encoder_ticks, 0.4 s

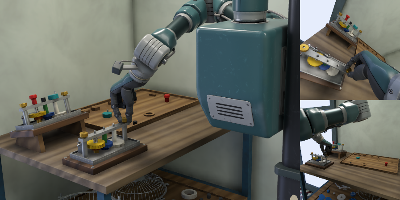R joints 105 30 -110 130 -124 84 -69, 444 -13 94, 0 0 -100, 99 -11 0, 0, tips 6 37 125, 25 50 124, 7 45 70, -10 41 62, -21 40 56. Torso joints 633. Camera -472 955 518, 62 -74 -27, -77 -64 -3
3247,2389,794,3527,641,3002,1267,0,6,37,125,25,50,124,7,45,70,-10,41,62,-21,40,56,633

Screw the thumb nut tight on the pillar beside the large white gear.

3246,2392,793,3527,639,3000,1266,0,16,42,122,20,48,121,7,45,69,-10,41,62,-21,40,55,632
